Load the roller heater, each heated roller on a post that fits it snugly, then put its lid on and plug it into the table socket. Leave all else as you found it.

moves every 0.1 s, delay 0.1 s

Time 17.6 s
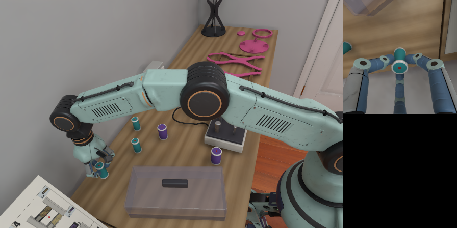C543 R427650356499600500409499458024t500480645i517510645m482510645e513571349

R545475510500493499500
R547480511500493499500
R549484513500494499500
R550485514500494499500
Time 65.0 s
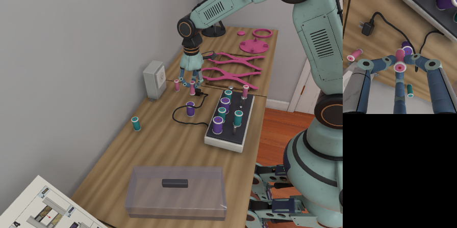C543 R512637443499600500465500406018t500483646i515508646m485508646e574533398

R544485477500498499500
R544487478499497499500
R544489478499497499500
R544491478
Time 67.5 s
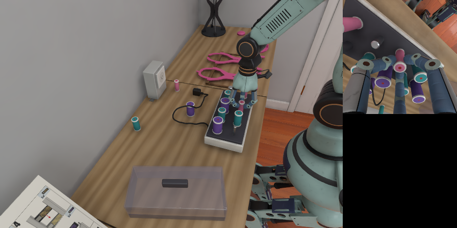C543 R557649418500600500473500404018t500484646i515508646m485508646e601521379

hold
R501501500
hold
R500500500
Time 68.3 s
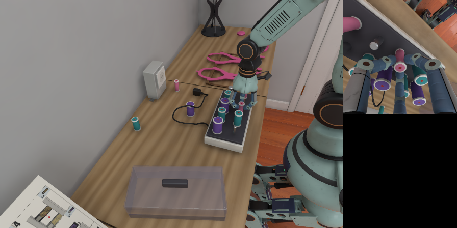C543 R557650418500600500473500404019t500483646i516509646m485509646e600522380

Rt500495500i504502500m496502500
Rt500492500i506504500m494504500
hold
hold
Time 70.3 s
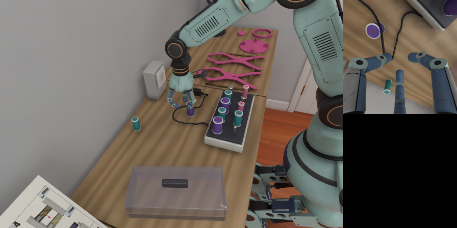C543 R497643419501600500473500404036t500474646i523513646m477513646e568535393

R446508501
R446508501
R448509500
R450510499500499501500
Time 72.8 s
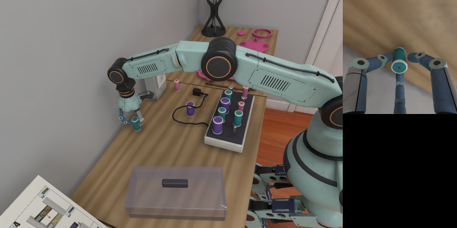C543 R446664420500600500473500404030t500477647i520512647m480512647e529584398

Rt500510495i487492493m513492493
Rt500516492i480489489m520489489
Rt500516493
hold
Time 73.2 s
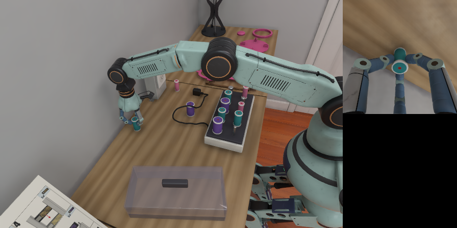C543 R446664420500600500473500404025t500480646i518510645m483510645e529584398

Ri482489490
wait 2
R503488500
R509477501
R520470504
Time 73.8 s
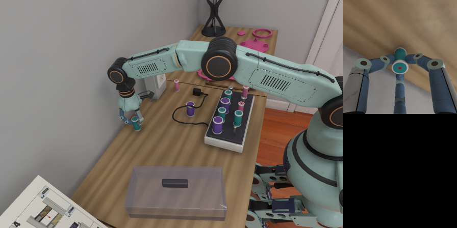C543 R446662420500600500473500404024t500480646i517511645m483510645e529583398

R531469506499499500500
R540472506499497500500
R545475506500496499500
R548478506500495499500
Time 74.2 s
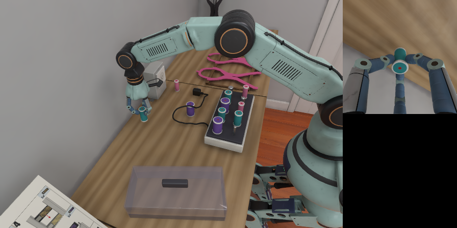C543 R459650422499600499475499403024t500480646i517511645m483510645e540563398

R549481507500495499500
R549483507500495499500
R550484508500495499500
R549487508500495499500
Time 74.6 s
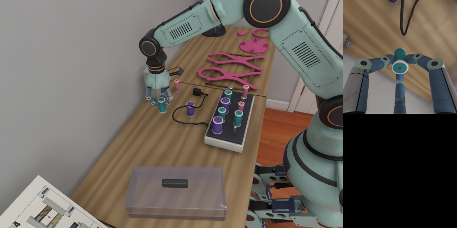C543 R480641424499600500482500402024t500480646i517511645m483510645e556544397

R551488508500494499500
R551488507500494499500
R551487507500495499500
R550488507500495498500
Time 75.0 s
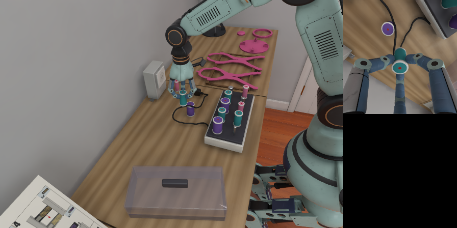C543 R502635426499600500491500400024t500480646i517511645m483510645e573532393

R549489507500495498500
R549490507500495499500
R550491507500495499500i483488490m517489490
R550493508500495499500
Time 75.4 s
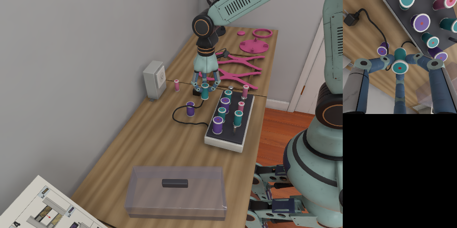C543 R524631428499600500498500400024t500480646i517511645m483510645e589525387

R551495508500495499500
R550498509500495499500
R548502510500495499500
R541507508
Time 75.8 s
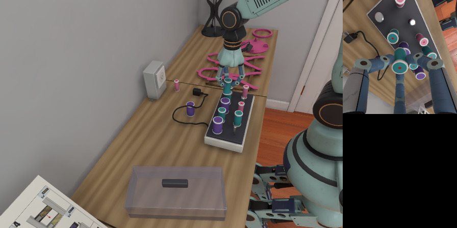C543 R547629430499600499506499400024t500480646i518510645m483510645e601521379

R534512506
R522515504501500498500
R512516503
R504510501
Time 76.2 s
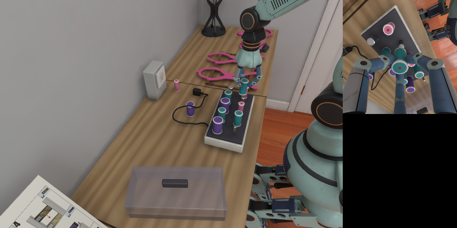C543 R562633432499600499508499400024t500480646i518510645m483510645e604521374

R501503500
hold
hold
R499503501
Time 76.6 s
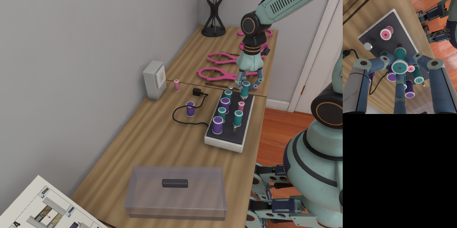C543 R563636432500600500508500400024t500480646i518510645m483510645e603521375

R499507502
R500510501
R501512499m516489491
R501517498
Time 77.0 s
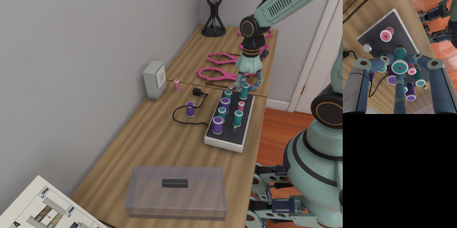C543 R563639432501600500508500400024t500480646i518510645m483510645e601521377

R501521498
R500520499
R500516500
R500511500
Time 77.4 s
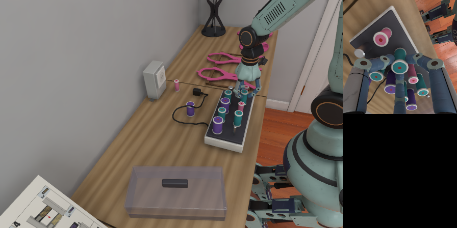C543 R563647432501600500508500400024t500480646i518510645m483510645e598522382

R500506500
hold
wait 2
Rt500508497i491493496m508495497
Rt500499500i499500500m501500500
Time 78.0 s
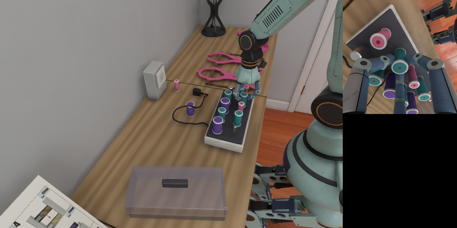C543 R563650432500600500508500400024t500480646i518510645m483510645e596523384

Rt500498500i502501500m498501500
Rt500496500i503502500m497502500
Rt500493500i506503500m494503500
Ri506503500m493504500
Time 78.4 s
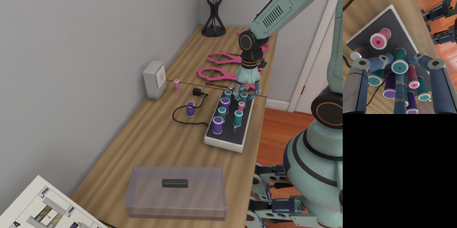C543 R563650432500600500508500400030t500477646i519512646m481511646e596523384

Rm495503500
hold
R500494500
R499482501i501500501m500500501
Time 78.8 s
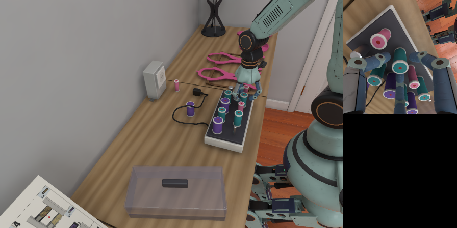C543 R563650432501600500508500400042t500471646i525515646m475515646e596523384

R490477507
R477479517
R466487525499499500500
R460495528
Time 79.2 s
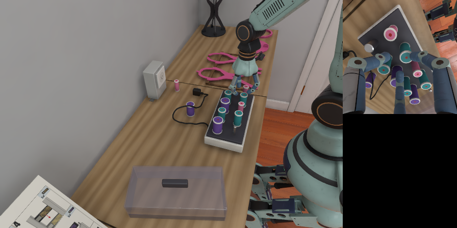C543 R558641435500600500508500400043t500471646i526515647m474515647e597522382

R458501529500499500500
R459505528500498500500
R458507529
R456509530501499501500
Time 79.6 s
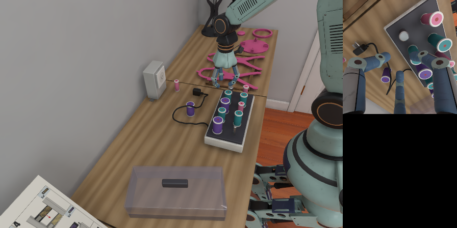C543 R541641448501600499510499401043t500471646i526515647m474515647e586527395

R455509530501499501500
R456508530501498501500
R458509530
R458510529500499501500
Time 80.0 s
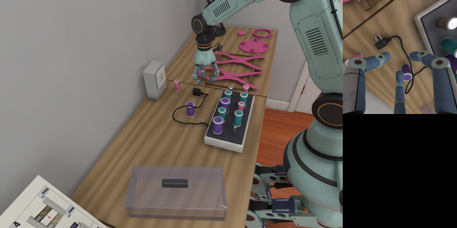C543 R523644462501600499512499401043t500471646i526515647m474515647e573537408

R458511529500499502500
R459511529501498502500
R463511526
R468512523
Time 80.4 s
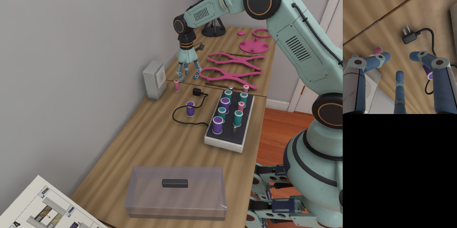C543 R505649476500600499515499401043t500471646i526515647m474515647e561552419

R473513519
R480512513
R489508507
R496504503
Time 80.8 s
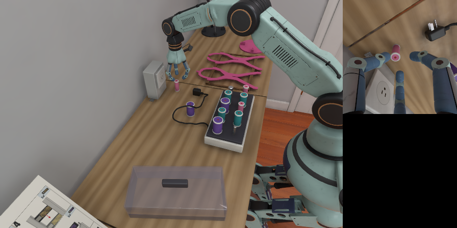C543 R494654484500600499515499401043t500471646i526515647m474515647e553565427

R499501501
hold
hold
R500510500t500502500i496498499m503498499
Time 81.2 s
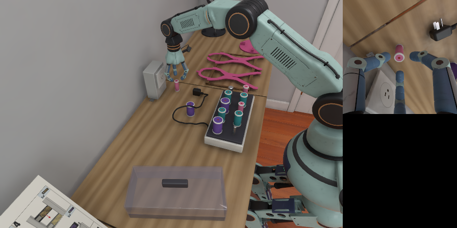C543 R493655485500600500515500401043t500471646i526515647m474515647e553567427

R500519500t500507498i490494496m510494496
R499521500t500503500i496498499m504498499
R499516500t500508497i490494496m510494496
R500509500t500498501i503502502m496502502
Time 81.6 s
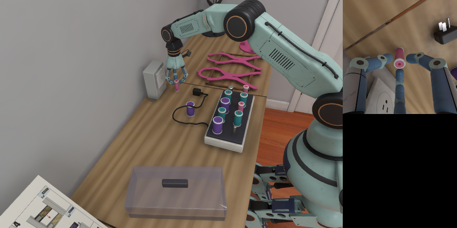C543 R492662485500600500515500401031t500475646i520511645m481511645e552569428

R500503500
hold
Ri503502501
Rt500505500i495497500m505498500
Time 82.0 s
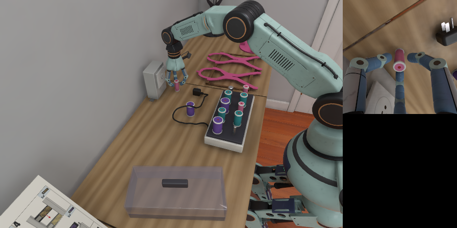C543 R492664485500600500515500401036t500474646i522513646m478513646e551570429

Rt500511500i490494500m510494500
Rt500511500
Rt500504499i495497498m505497498
Rt500508495i488493493m512493493
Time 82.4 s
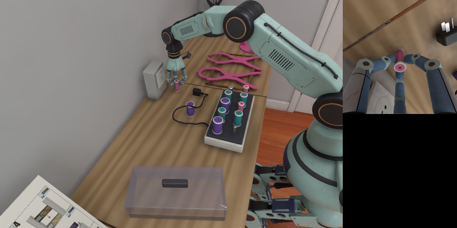C543 R492663485500600500515500401020t500482647i516509647m484509647e551570429

Rt500514492i481489488m519489488
Rt500515493
Rt500514493
hold
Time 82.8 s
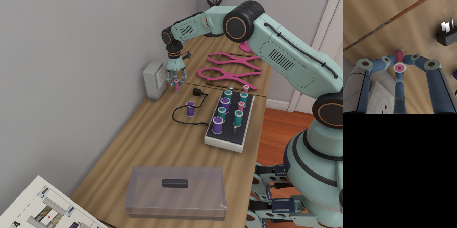C543 R492663485500600500515500401018t500483646i514508646m485509646e551570429

hold
R502487498
R504475494
R511469483
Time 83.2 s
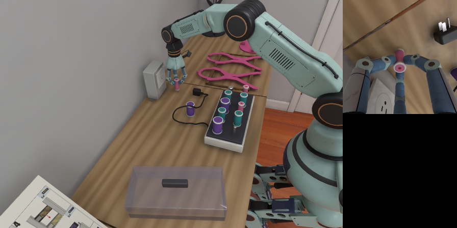C543 R493660485499600500515500401018t500483645i514508646m485509646e552569428

R518469472
R523470464500499499500
R526474460499498499500
R527478458499498500500
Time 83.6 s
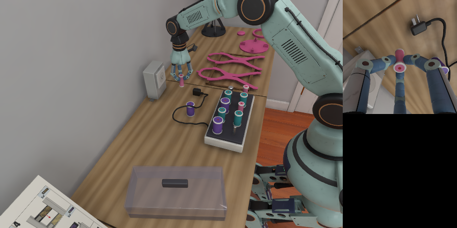C543 R500647472500600501516501401018t500483645i514508646m485509646e558553419

R527481458499498500500
R526484457499498499500
R526486457500498499500
R526487455500498499500m517488489
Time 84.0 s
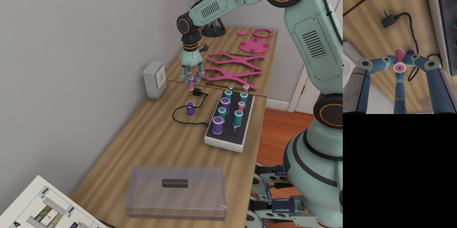C543 R511640453499600500519500402018t500483645i514508646m485509646e569538405

R526487454499498499500
R526487454499498499500
R526487455499498499500
R527488457499498499500
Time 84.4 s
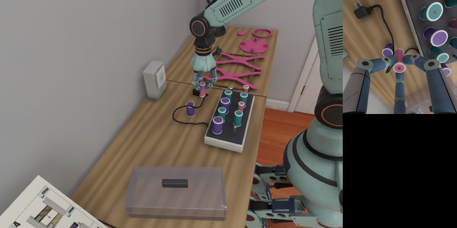C543 R522634433499600501521501402017t500483645i514507646m485509646e582528392

R528490458499498499500
R528492456499498499500
R528494455499498500500
R529497455499498500500
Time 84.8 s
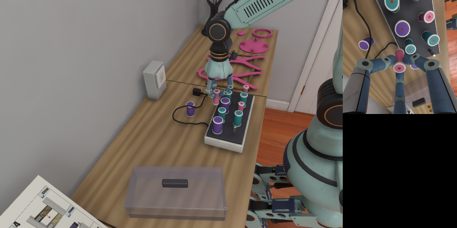C543 R533630413500600501524501403017t500483645i514507645m485509646e598522382

R528500457499498499500
R523506463
R518512469
R512516479t500514493i483492490m517487489
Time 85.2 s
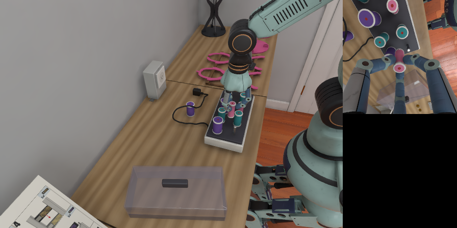C543 R543631396500600501526501404017t500483645i514507645m485509646e613520377

R506516489
R502510496
hold
hold
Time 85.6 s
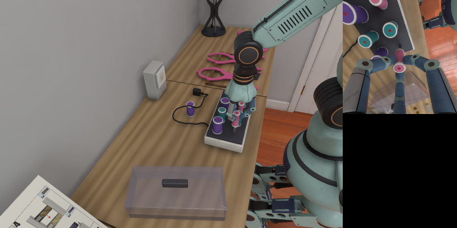C543 R545636391500600500526500404017t500483646i513507645m485508646e613520379

R500500500
hold
R501503500
R502505499
R501508499
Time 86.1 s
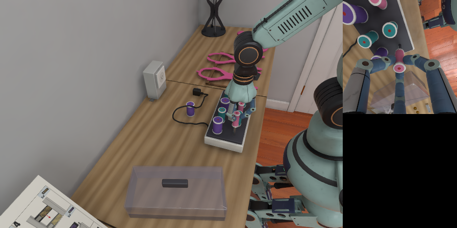C543 R546637391500600500526500404017t500483646i513507645m485508646e613520379

R501512500
R501516501
R501519501
R501520501
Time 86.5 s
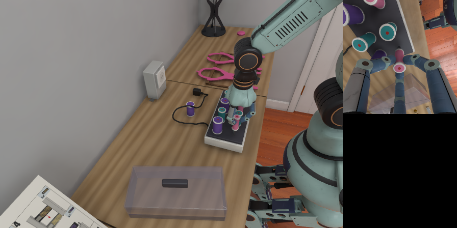C543 R546642391500600500526500404017t500483646i513507645m485508646e609521379

R501517500
R501511500
R501506500
Ri485491491m517487489
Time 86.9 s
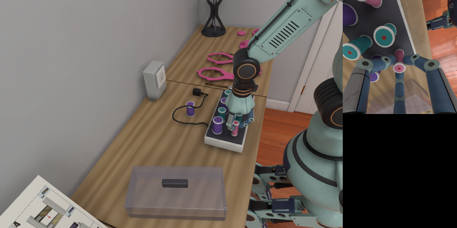C543 R546649391500600500526500404017t500483645i513508645m485508646e603521381

R500501501
hold
hold
R501500500t500511495i489493494m513490493
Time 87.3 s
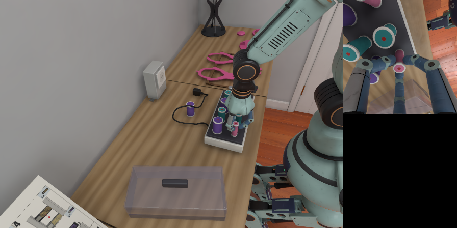C543 R546650392500600500526500404017t500483646i513508645m484508646e602521381

Rt500504498i496498498m505496498
Rt500499500i501501500m499501500
Rt500497500i503502500m498502500
Rt500495500i504502500m496502500
Rt500493500i507504500m495503500
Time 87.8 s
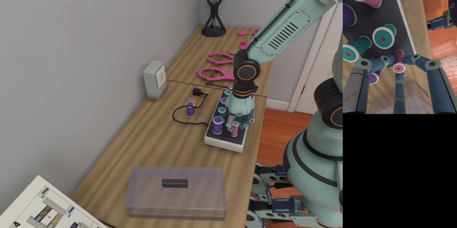C543 R546650392500600500526500404023t500480646i515509645m482510646e602521381

Rt500495501i506503501m496503500
Ri505503501
R499498500
R498487501
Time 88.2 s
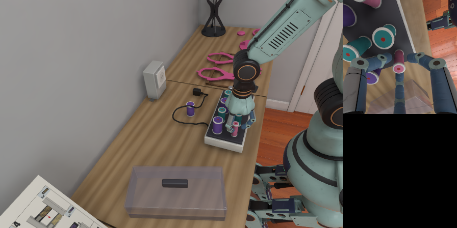C543 R546650392500600500526500404035t500474647i521512646m478512646e602521381

R495477504
R486475515500499500500
R476479527
R469489536500498500500
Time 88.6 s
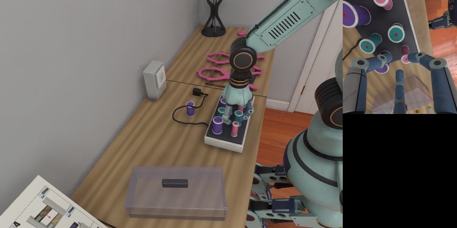C543 R542641396500600500527500404035t500474647i522513646m477513646e606521380

R466498539500498500500
R465504540500498500500
R463507540
R464509540501498500500
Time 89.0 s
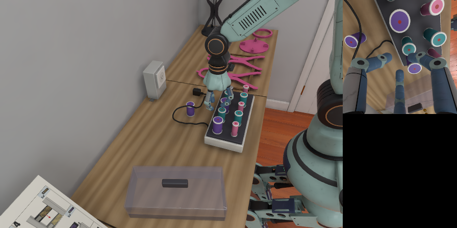C543 R528640414500600499530499405035t500474647i522513646m477513646e593523384

R464511540501498500500
R465514540501498501500
R467516540501498501500
R471517535
